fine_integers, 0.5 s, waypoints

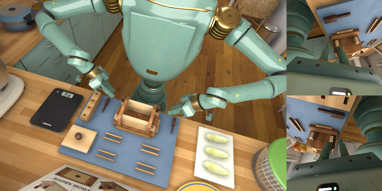R 333 -145 115, -1 60 -80, -91 -33 -24, 28. L 332 146 116, -1 -60 -80, 91 -34 24, 28. Base. Camera 755 74 758, -58 -9 -81, -28 96 9
33274,-14546,11522,-21559,13852,4763,2785,33247,14623,11554,21577,13842,-4807,2785,0,0,0

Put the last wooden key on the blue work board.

34030,-12444,12472,-16886,16322,8270,2785,34022,12439,12411,16923,16233,-8244,2785,21,-21,-2
